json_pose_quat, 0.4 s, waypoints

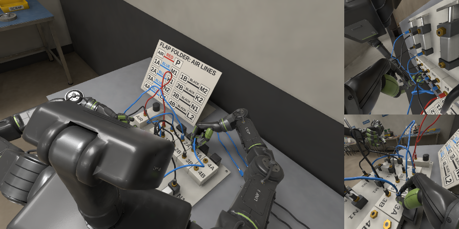R 496 -65 77, -69 24 -68, 31 95 2, 1, tips 17 36 124, 16 57 125, 6 45 63, -10 43 56, -22 42 51. L 409 178 189, 65 -68 -34, 72 69 1, 11, tips 15 -28 124, 15 -66 125, 6 -43 74, -10 -40 66, -21 -39 60. Base. Camera -80 -143 826, 67 22 -71, 37 -93 6
{"right": {"position": [0.496, -0.065, 0.077], "rotation": [0.392, -0.139, -0.906, -0.073], "gripper": 0.001, "thumb": [0.017, 0.036, 0.124], "index": [0.016, 0.057, 0.125], "middle": [0.006, 0.045, 0.063], "ring": [-0.010, 0.043, 0.056], "little": [-0.022, 0.042, 0.051]}, "left": {"position": [0.409, 0.178, 0.189], "rotation": [0.529, 0.324, 0.752, -0.223], "gripper": 0.011, "thumb": [0.015, -0.028, 0.124], "index": [0.015, -0.066, 0.125], "middle": [0.006, -0.043, 0.074], "ring": [-0.010, -0.040, 0.066], "little": [-0.021, -0.039, 0.060]}, "base": [0.000, 0.000, 0.000]}

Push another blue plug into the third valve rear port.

{"right": {"position": [0.494, -0.065, 0.064], "rotation": [0.392, -0.140, -0.907, -0.071], "gripper": 0.000, "thumb": [0.020, 0.066, 0.109], "index": [0.022, 0.027, 0.110], "middle": [0.006, 0.046, 0.063], "ring": [-0.010, 0.043, 0.055], "little": [-0.021, 0.042, 0.051]}, "left": {"index": [0.015, -0.065, 0.125], "middle": [0.006, -0.044, 0.074]}}
